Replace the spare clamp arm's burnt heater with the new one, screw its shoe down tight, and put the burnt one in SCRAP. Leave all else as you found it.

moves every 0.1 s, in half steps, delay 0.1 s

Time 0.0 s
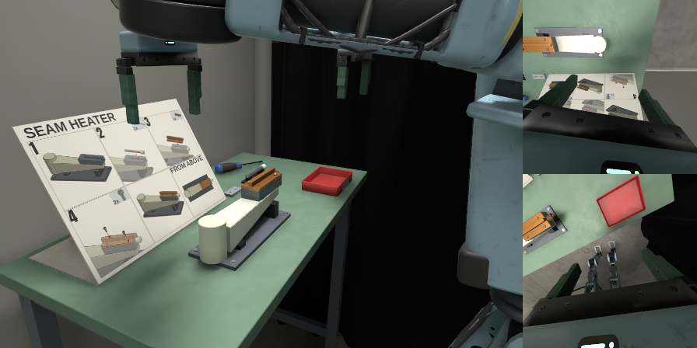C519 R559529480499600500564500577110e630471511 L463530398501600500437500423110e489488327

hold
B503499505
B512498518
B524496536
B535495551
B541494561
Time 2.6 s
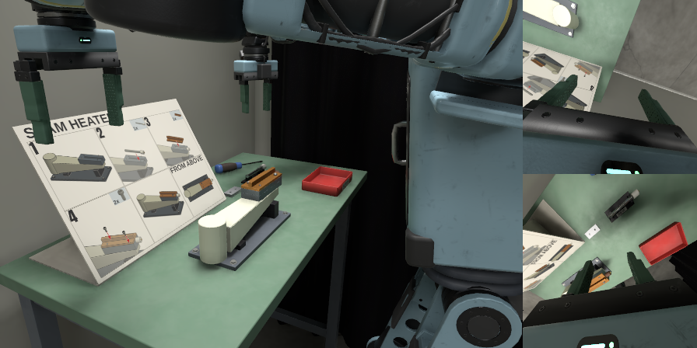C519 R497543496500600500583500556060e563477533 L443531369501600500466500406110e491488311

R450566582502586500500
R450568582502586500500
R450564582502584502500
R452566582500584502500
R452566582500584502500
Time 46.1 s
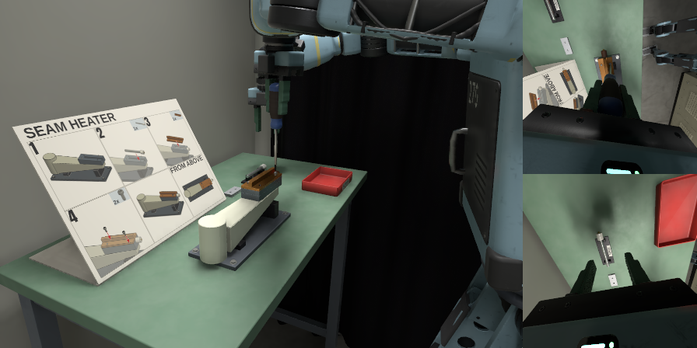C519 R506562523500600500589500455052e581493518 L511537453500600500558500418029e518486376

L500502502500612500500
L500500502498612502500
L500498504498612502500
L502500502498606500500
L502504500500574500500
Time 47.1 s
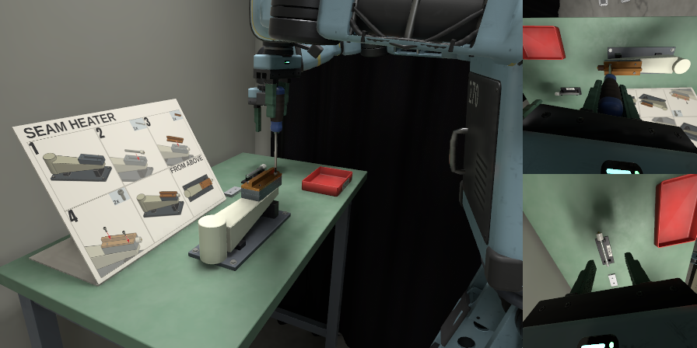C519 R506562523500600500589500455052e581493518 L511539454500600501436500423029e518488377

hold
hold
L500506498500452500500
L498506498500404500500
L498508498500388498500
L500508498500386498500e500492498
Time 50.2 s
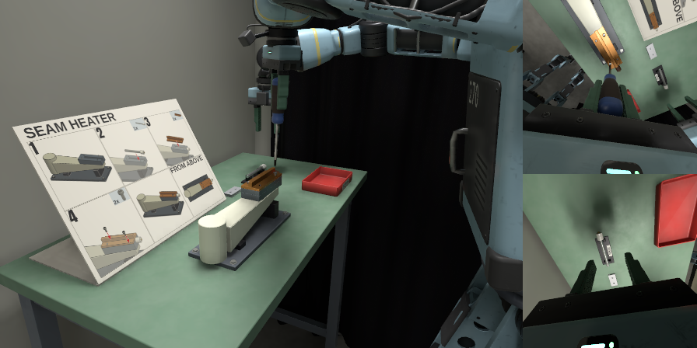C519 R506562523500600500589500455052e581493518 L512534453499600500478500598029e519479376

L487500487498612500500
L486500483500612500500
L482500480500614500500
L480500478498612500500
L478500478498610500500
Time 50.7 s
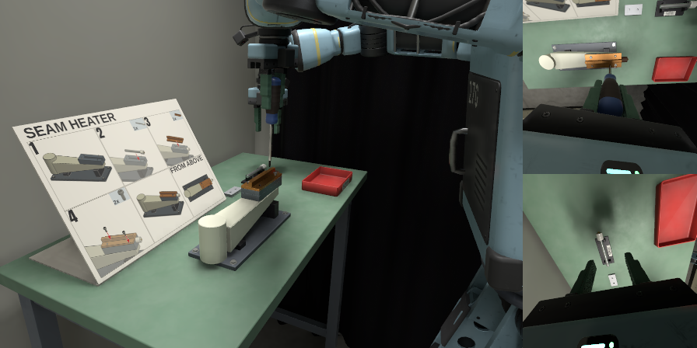C519 R506562523500600500589500455052e581493518 L508533449500600500575500567029e516482373

L476502478500612500500
L474500476500614500500
L476500476498612502500
L476500478498612502500
L480500482498612500500
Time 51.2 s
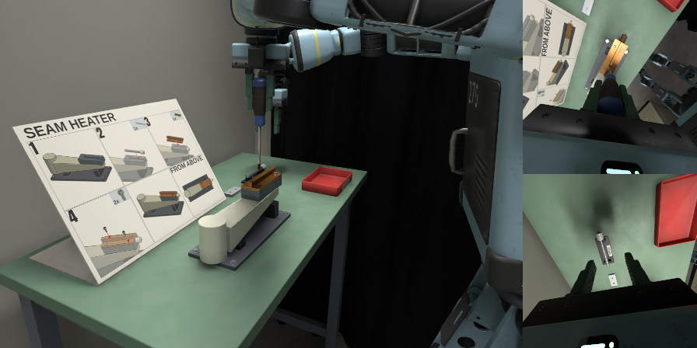C519 R506562523500600500589500455052e581493518 L501534443499600500595501468029e513484367

L479500484498610500500
L483500486500612500500
L485500489500612500500
L489500491498612500500
L494502495498612502500
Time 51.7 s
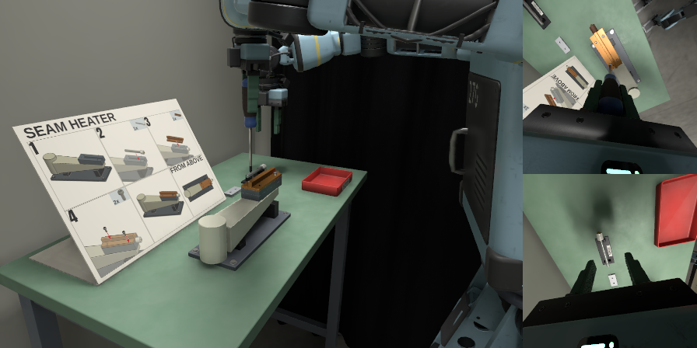C519 R506562523500600500589500455052e581493518 L496534439500600501520501402029e512486364

L498512500498612502500
L500520502498606500500
L502522502498574500500
L500518502500538500500
L500518500500514500500
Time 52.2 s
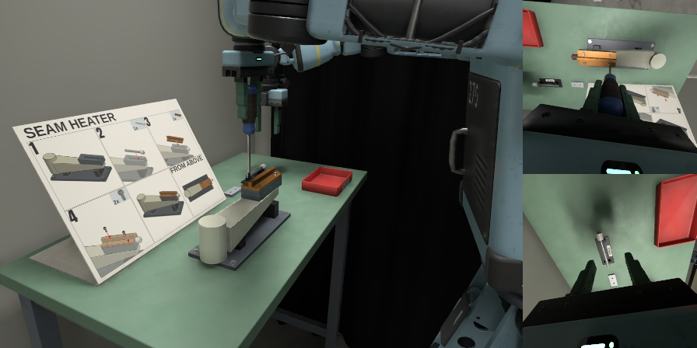C519 R506562523500600500589500455052e581493518 L496537439500600500438500421029e511489364

L500516500
L500512500
hold
hold
hold
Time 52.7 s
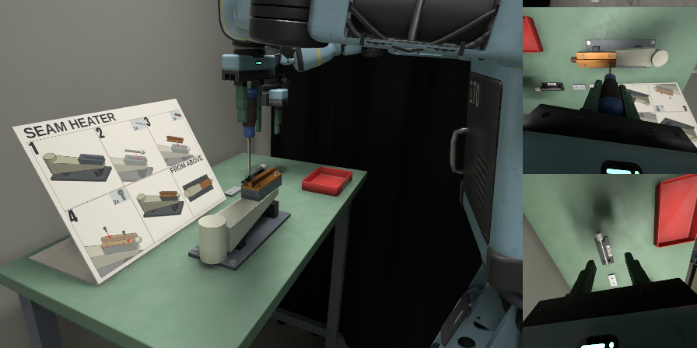C519 R506562523500600500589500455052e581493518 L496539439500600500436500423029e511490364

L500502500
L500496500
L500494500
L500498500
L500506500
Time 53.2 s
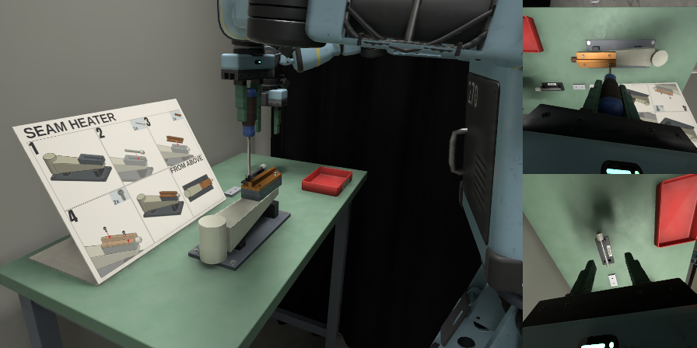C519 R506562523500600500589500455052e581493518 L496538439500600500436500423029e511489364

L500514500
L500512500
hold
hold
hold
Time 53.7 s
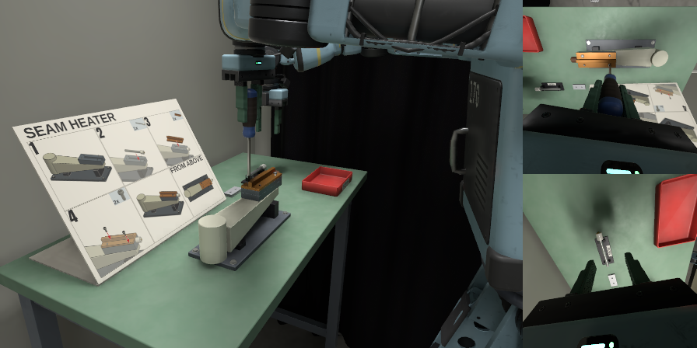C519 R506562523500600500589500455052e581493518 L496539439500600500436500423029e511490364

L500502500
L500496500
L502494498
L502498498
L502508498
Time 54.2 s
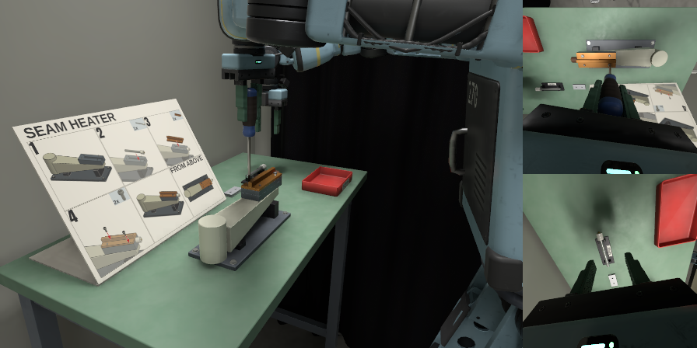C519 R506562523500600500589500455052e581493518 L496538439500600500436500423029e511489363

L500514500
L500512500
hold
hold
hold
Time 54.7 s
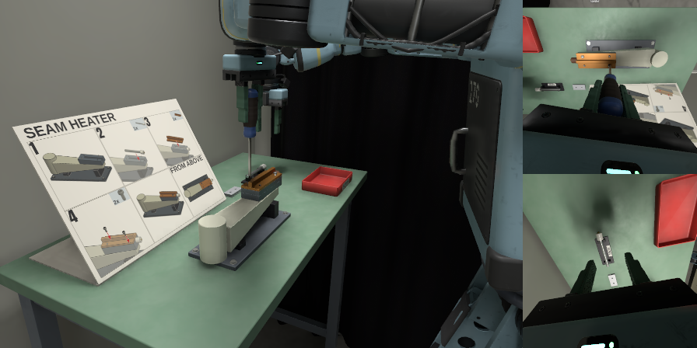C519 R506562523500600500589500455052e581493518 L496539438500600500436500423029e511490363

L500502500
L498496500
L496494504
L495498506
L498508504
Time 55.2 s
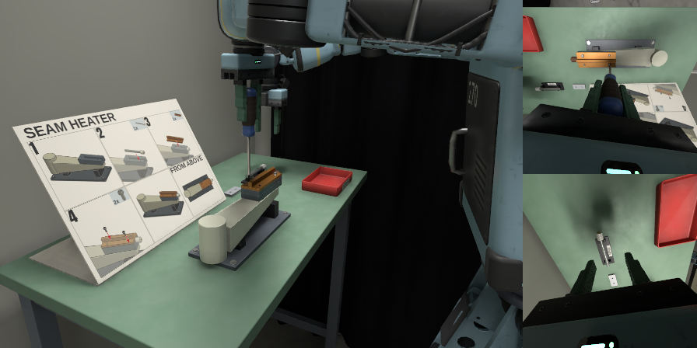C519 R506562523500600500589500455052e581493518 L495538439500600500436500423029e511489363

L498516500
L498510500
hold
hold
L498508498500454500500e500496496
L498508496502406500500
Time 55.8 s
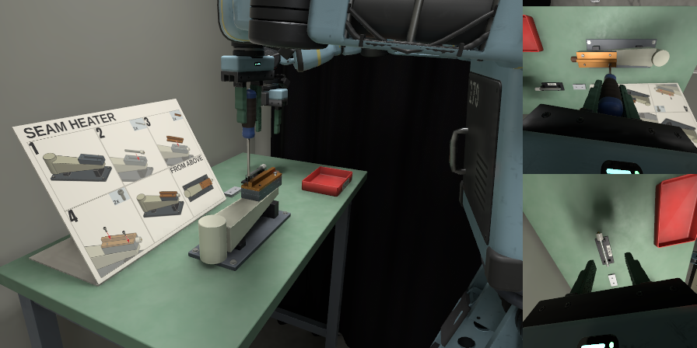C519 R506562523500600500589500455052e581493518 L495539439500600500436500423029e511490364

L498506496502386500500
L500508496500386500500
L500508496500384500500
L500508496500386498500
L500508496500384498500
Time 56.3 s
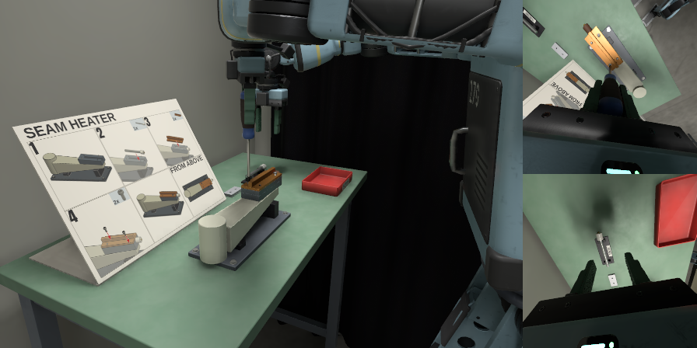C519 R506562523500600500589500455052e581493517 L495540439500600501517501402029e511489363

L502508498500386500500
L504508498500384500500
L502508498500384500500
L502508498502386498500
L502508498502386498500
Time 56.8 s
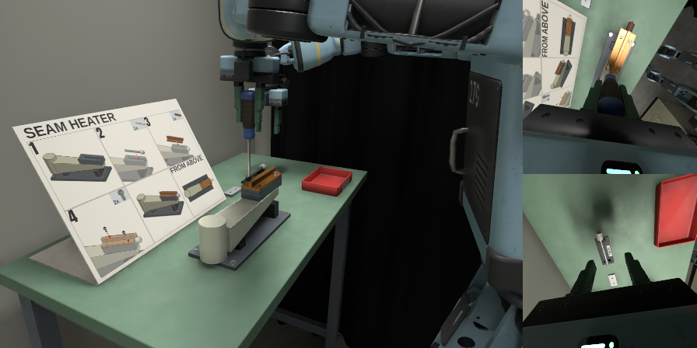C519 R506562523500600500589500455052e581493517 L496539438499600500598501479029e511488362

L504508500500384498500e500492500
L504508502500384498500
L502508502500384500500
L502508502500386500500
L502508502502384500500
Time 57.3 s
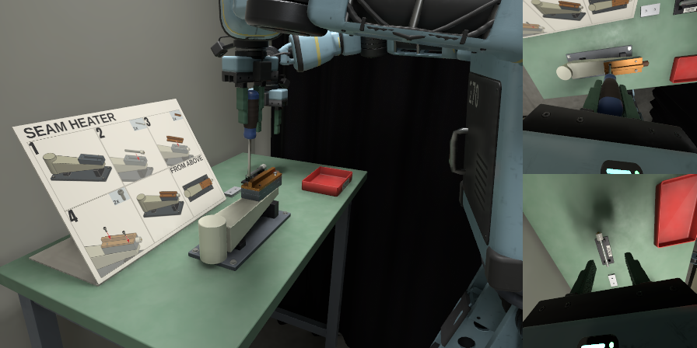C519 R506562523500600500589500455052e581493518 L497539438500600500566500576029e511486362

L500508502502384498500
L500508504502386498500
L500508504500386498500
L498508504500384500500
L498506502500392500500
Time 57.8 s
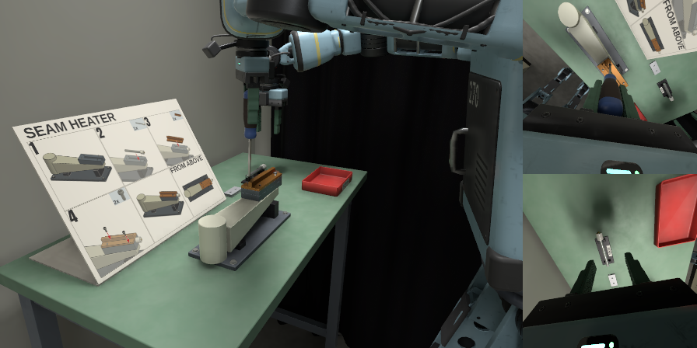C519 R506562523500600500589500455052e581493518 L497539439500600500465500594029e512484363

L498498500500432500500
L500490500500482500500
L500488498500542500500
L502492498500588500500
L502498496498608500500
